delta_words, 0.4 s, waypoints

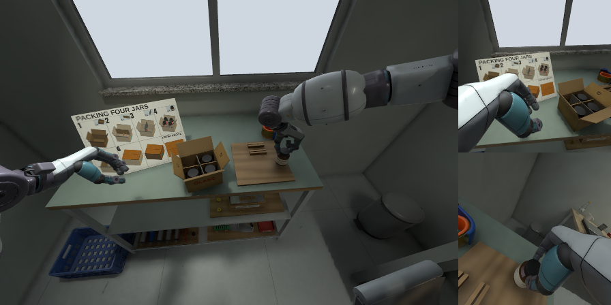R 260 539 540, 0 100 0, 100 0 9, 23, tips 22 27 153, 23 87 155, 9 54 85. L -352 431 321, 48 86 19, 27 6 -96, 21, tips 22 -37 153, 29 -79 155, 6 -78 154. Base. Head -14 46. Camera 1497, 0 72 70, 100 0 0

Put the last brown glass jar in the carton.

R left 21 up 90 near 3 ccw 2 close 15t501513498i502487497m500500495 L near 1 close 1t500500500 B500500500 E500499
